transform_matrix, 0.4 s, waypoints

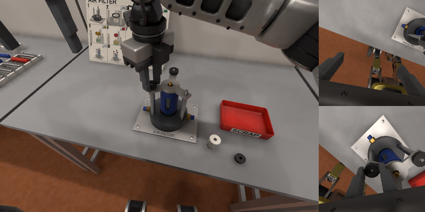R 396 52 184, 0 0 -100, 79 -62 0, 29. L 331 229 314, 0 0 -100, 0 -100 0, 110. Base. Head 5 50. Camera 117 7 422, 64 6 -77, 9 -100 0
right matrix: 0.618 0.786 0.004 0.396 0.786 -0.618 -0.003 0.052 0.001 0.005 -1.000 0.184; gripper: 0.029
left matrix: 1.000 0.000 -0.001 0.331 0.000 -1.000 -0.001 0.229 -0.001 0.001 -1.000 0.314; gripper: 0.110
base: 0.000 0.000 0.000
head: 0.086 0.873

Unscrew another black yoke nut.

right matrix: 0.620 0.785 0.004 0.396 0.785 -0.620 -0.002 0.051 0.001 0.005 -1.000 0.184; gripper: 0.025
head: 0.086 0.871
